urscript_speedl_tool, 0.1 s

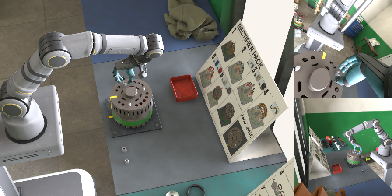R -103 1138 1049, 0 100 0, -94 0 35, 22, tips 13 22 105, 20 56 105, 5 56 105. Base. Camera 1279, -2 76 65, 100 2 0

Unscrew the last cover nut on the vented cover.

speedl(in_tool([0.002, -0.004, 0.002, 0.00, 0.01, 1.85]), a=5)
rq_move(187)
set_thumb([0.000, 0.000, 0.000])
set_index([0.000, 0.000, 0.000])
set_middle([0.000, 0.000, 0.000])
set_base([0.000, 0.000, 0.00])
